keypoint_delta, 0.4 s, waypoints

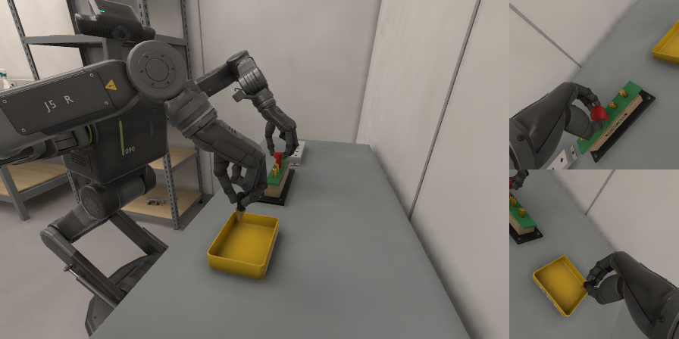R -24 208 358, -1 100 0, 100 1 7, 4, tips 15 36 124, 24 56 125, 6 55 125, -10 43 56, -22 42 51. L 76 242 680, 0 100 1, -84 0 54, 26, tips 18 -26 124, 26 -68 125, 6 -66 125, -10 -42 56, -22 -42 51. Base. Camera 351, 0 40 92, 100 0 0

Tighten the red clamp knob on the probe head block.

R499500497505500504496499503t501510497i499495498m500495498r500500500l501499501 L500499498529501502469501495t501452474i495526490m499521490r500500500l501500500 B500500500
